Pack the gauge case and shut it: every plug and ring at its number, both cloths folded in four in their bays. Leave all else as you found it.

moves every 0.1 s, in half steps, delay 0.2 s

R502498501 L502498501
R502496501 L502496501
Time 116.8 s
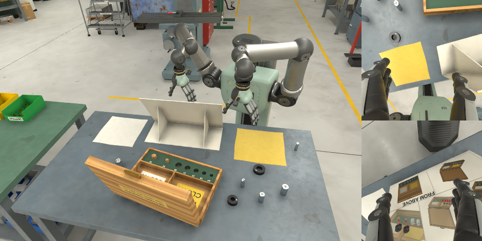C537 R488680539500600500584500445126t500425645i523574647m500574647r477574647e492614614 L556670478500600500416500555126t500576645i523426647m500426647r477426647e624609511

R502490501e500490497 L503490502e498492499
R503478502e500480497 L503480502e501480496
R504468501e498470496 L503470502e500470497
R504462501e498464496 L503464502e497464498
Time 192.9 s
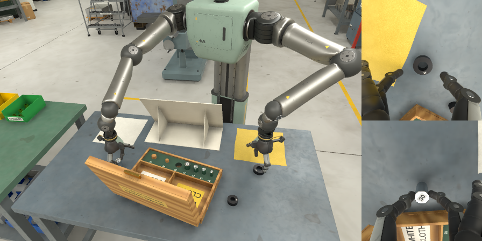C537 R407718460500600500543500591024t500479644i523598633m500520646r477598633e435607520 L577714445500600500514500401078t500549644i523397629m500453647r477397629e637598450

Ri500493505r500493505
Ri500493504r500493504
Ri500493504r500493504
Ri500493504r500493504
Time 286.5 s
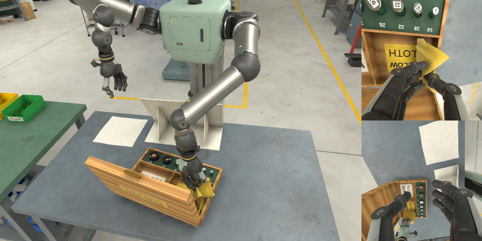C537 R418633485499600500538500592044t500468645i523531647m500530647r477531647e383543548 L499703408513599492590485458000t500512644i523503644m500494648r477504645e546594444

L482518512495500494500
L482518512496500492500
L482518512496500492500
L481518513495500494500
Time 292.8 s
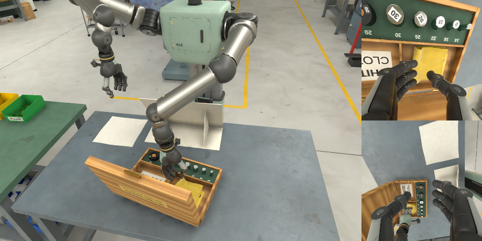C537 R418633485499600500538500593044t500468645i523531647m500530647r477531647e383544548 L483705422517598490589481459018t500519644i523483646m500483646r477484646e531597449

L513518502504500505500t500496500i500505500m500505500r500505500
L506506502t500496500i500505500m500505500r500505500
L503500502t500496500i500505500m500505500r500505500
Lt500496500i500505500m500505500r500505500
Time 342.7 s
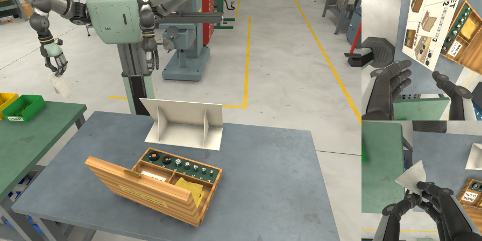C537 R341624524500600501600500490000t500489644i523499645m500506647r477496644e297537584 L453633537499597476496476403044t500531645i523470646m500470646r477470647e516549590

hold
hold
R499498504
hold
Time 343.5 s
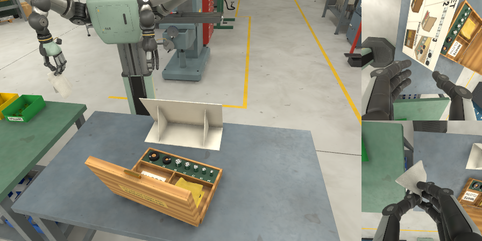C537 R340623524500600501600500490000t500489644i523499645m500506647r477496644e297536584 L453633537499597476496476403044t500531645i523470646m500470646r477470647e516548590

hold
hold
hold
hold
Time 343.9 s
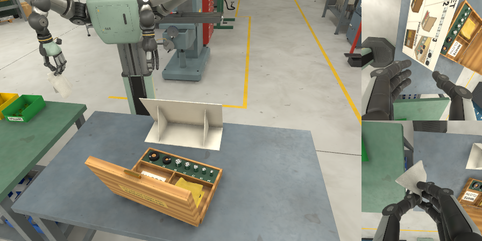C537 R340623524500600501600500490000t500489644i523499645m500506647r477496644e297536584 L453633537499597476496476403044t500531645i523470646m500470646r477470647e516548590

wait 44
B500501500
B501506498
B502515495
B504526492
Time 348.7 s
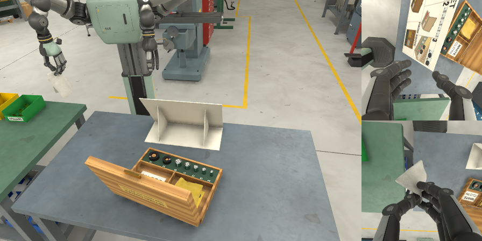C537 R340623524500600501600500490000t500489644i523499645m500506647r477496644e297536584 L453633537499597476496476403044t500531645i523470646m500470646r477470647e516548590

B505536490
B506544487
B507551485
B509557483
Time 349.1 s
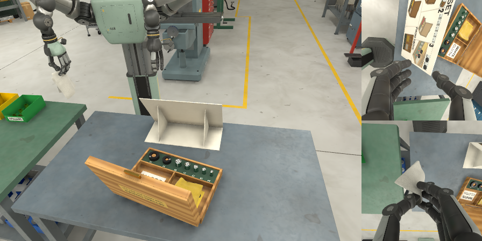C537 R350624523500600501599500487000t500489644i523499645m500506647r477496644e310536584 L463633532498597476493476403044t500531645i523470646m500470646r477470647e529549583

B510560482
B510561482
B509562482
B509562482
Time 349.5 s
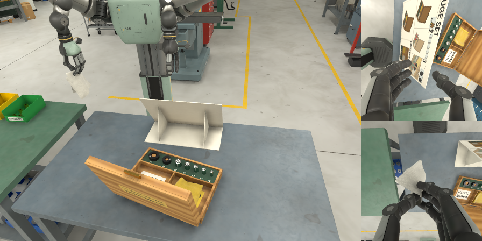C537 R367623521500600501598500483000t500489644i523499645m500506647r477496644e326536584 L480633524497597476488476404044t500531645i523470646m500470646r477470647e545548574

B509559482
B509554484
B507547486
B506540488
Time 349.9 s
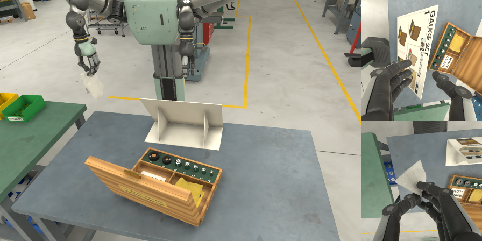C537 R386623517500600501597500477000t500489644i523499645m500506647r477496644e348536583 L499633514495597476483476404044t500531645i523470646m500470646r477470647e566548560

B504530491
L491496506498500499500 B503521494
B502510497
B502505499
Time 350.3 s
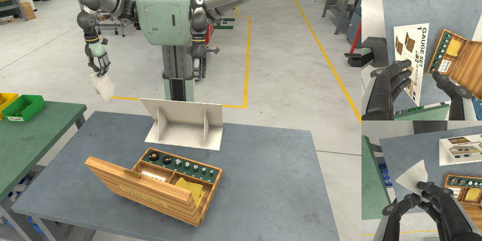C537 R397623514500600501597501474000t500489644i523499645m500506647r477496644e363536581 L510633508494597477480476405044t500531645i523470646m500470646r477470647e580548550

B506507498
B513514495
B519521493
L510504493 B525529492
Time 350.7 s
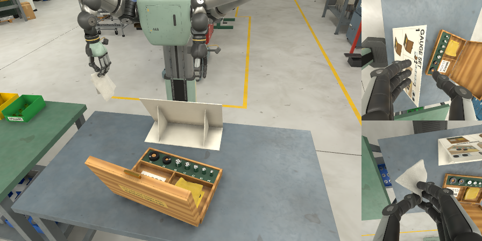C537 R398623513500600500596500473000t500489644i523499645m500506648r477496644e367536578 L511632505495597476479475405044t500531645i523470646m500470646r477470647e584548545

B531535490
B536540489
B539544487
B541547486
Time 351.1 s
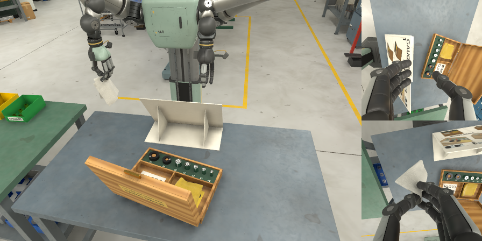C537 R405623500500600501596500471000t500489644i523499645m500506648r477496644e374536569 L518633490494597476477476406044t500531645i523470646m500470646r477470647e590549532

B545550485
B547551485
B546551485
B546551485
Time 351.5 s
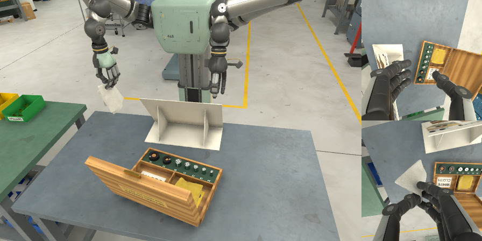C537 R416623481500600500594500467000t500489644i523499645m500506648r477496644e387536551 L528632466493597476473475407044t500531645i523470646m500470646r477470647e601548505

B544549485
B541546486
B538542487
B534538489
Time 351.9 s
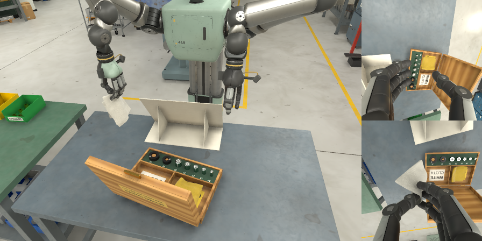C537 R426624458500600501593501462000t500489644i523499645m500506648r477496644e400536531 L538633439492597477469476408044t500531645i523470646m500470646r477470647e612548475

B529532490
B523526492
B517520494
B511513496
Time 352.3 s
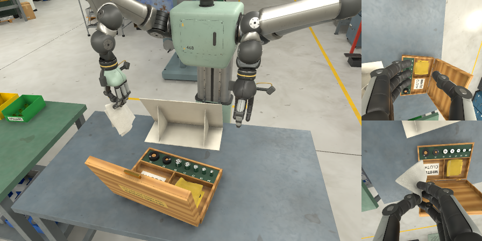C537 R432623443500600501591501459000t500489644i523499645m500506648r477496644e410536516 L543633420491597477466476409044t500531645i523470646m500470646r477470647e619548453

hold
hold
hold
hold
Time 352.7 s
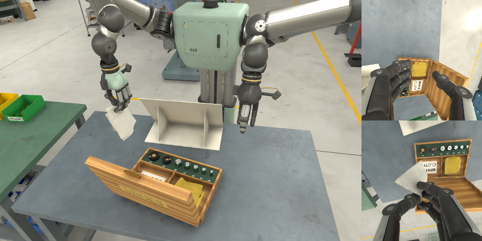C537 R434623439500600501591501458000t500489644i523499645m500506648r477496644e413536511 L545633414491597478465476410044t500531645i523470646m500470646r477470647e622548444

hold
hold
hold
hold
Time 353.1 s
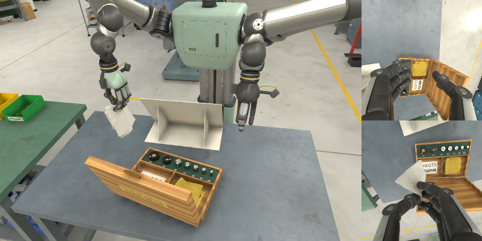C537 R433623440500600501591500458000t500489644i523499645m500506648r477496644e413536511 L544633415491597477465476410044t500531645i523470646m500470646r477470647e622548445

hold
hold
hold
hold
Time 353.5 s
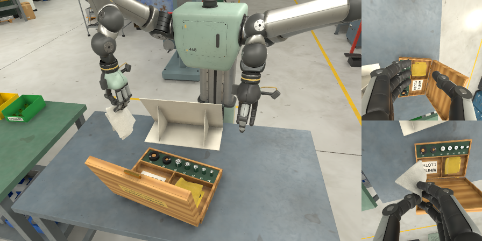C537 R434623440500600501591500458000t500489644i523499645m500506648r477496644e413536510 L545633415491597477465476410044t500531645i523470646m500470646r477470647e622548445

hold
hold
hold
hold
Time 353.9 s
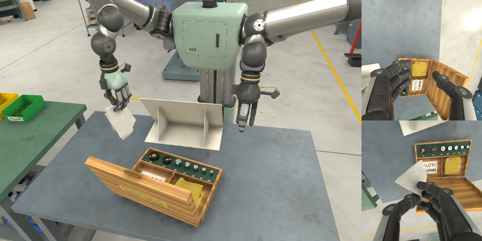C537 R434623440500600501591500458000t500489644i523499645m500506648r477496644e413536510 L544633415491597477465476410044t500531645i523470646m500470646r477470647e622548444

hold
hold
hold
hold
hold
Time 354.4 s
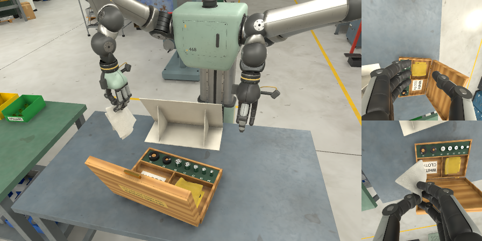C537 R434623440500600501591500458000t500489644i523499645m500506648r477496644e413536511 L544633415491597477465476410044t500531645i523470646m500470646r477470647e622548445

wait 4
R498518503
R495540504
R489560505497500500500
R486570502
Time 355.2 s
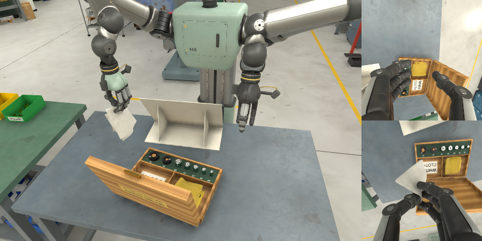C537 R433628440500600501591500459000t500489644i523499645m500506648r477496644e412538510 L545633415491597477465476410044t500531645i523470646m500470646r477470647e622548445

R488574503496500502500
R490576503e487536483
R492576501497500500500e487540483
R490576503496500502500e480556483
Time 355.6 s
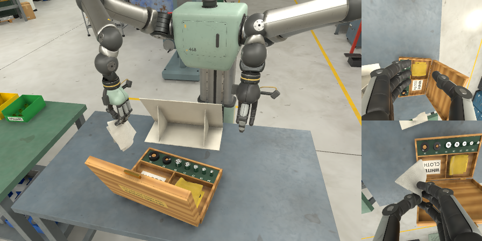C537 R431642440499600499591500459000t500489644i523499645m500506648r477496644e408545508 L544633415491597477465476410044t500531645i523470646m500470646r477470647e622548445

R489576505e479558488
R491576506497500500500e481560489
R491576506496500502500e480564490
R491574506e486556492
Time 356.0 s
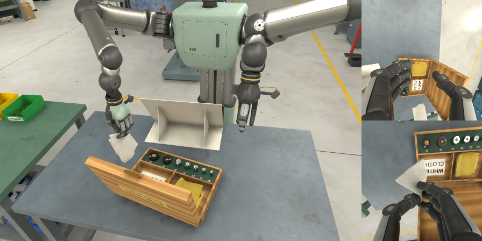C537 R429661440498600497591500458000t500489644i523499645m500506648r477496644e403558505 L544633415491597477465476410044t500531645i523470646m500470646r477470647e622549445

R491570506497500500500e493544490
R491560506497500500500e496536492
R495542504e497526493
R499532504497500500500e500520493
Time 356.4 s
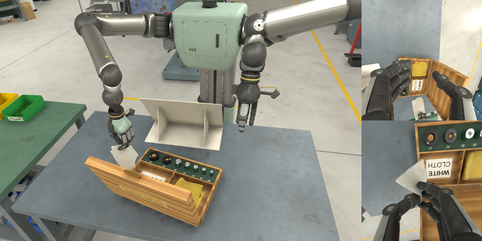C537 R427675440497600495591500458000t500489644i523499645m500506648r477496644e401567504 L544633415491597477465476410044t500531645i523470646m500470646r477470647e622548445

R503518500
R506516499499500502500
R508516496500500503500
R510520497
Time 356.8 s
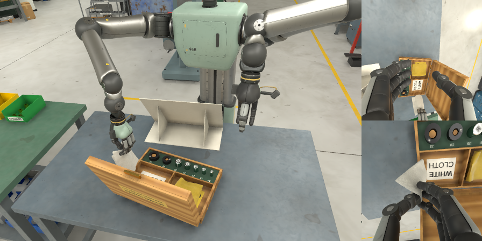C537 R427682440497600494591500459000t500489644i523499645m500506648r477496644e401571502 L544633415491597477465476410044t500531645i523470646m500470646r477470647e622548444

R512526497500500503500
R512526497500500503500
R514526498500502503500
R515524496502502504500
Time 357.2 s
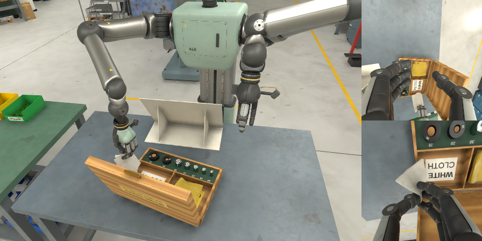C537 R429688439495600495591502458000t500489644i523499645m500506648r477496644e404575498 L544633415491597477465476410044t500531645i523470646m500470646r477470647e622548444

R515524496502500504500
R518522496501500506500
R521522495503500507500
R523520492504500508500
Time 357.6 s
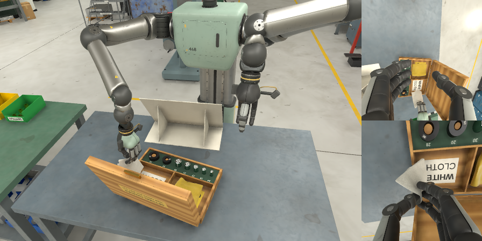C537 R431692438492600496591505458000t500489644i523499645m500506648r477496644e406577494 L544633415491597477465476410044t500531645i523470646m500470646r477470647e622548444

R521518491503500507500
R520518492503500507500
R520518492503500510500
R520518492503502510500
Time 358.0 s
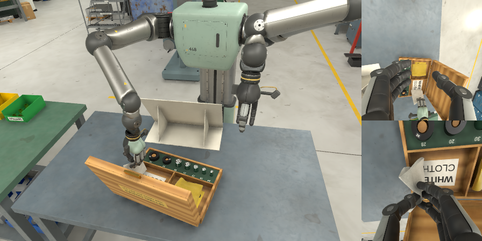C537 R436697436487599499590511458000t500489644i523499645m500506648r477496644e413581488 L545633415491597477465476410044t500531645i523470646m500470646r477470647e622548444

R522520494503502507500
R522520494503500507500e541516470
R522520494503500507500
R522520494503500507500
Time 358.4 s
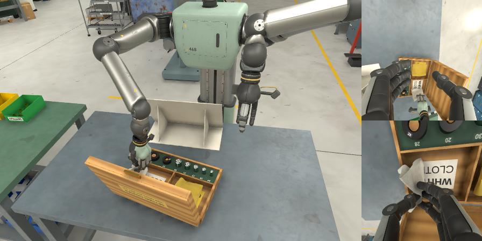C537 R441702433480598502589518458000t500489644i523499645m500506648r477496644e423585480 L545633415491597477465476410044t500531645i523470646m500470646r477470647e622548444

R521520495504500508500
R519520494504500508500
R519520494503500507500
R520520492501500508500
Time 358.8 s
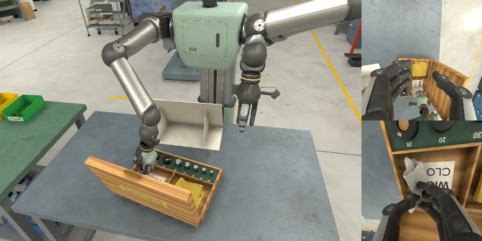C537 R445706432476597504588524458000t500489644i523499645m500506648r477496644e429589477 L545633415491597477465476410044t500531645i523470646m500470646r477470647e622548444

R522520494501502508500
R522520494503502507500
R520520492504500508500
R519518494504500508500
